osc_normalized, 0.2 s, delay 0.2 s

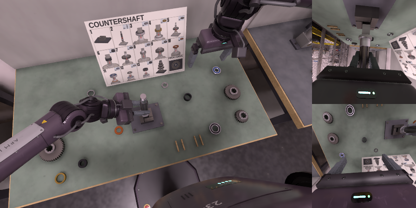R 484 -168 1144, 0 0 -100, 0 100 0, 110. L 421 64 988, -2 -87 -49, 100 -2 -1, 27. Base. Camera 222 103 1577, 33 -13 -94, -26 -96 5

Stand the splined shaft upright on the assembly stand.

[0.000, 0.000, 0.000, 0.000, 0.000, 0.000, -1.00, -0.009, -0.007, -0.008, -0.007, 0.008, -0.008, 0.99, 0.000, 0.000, 0.000]
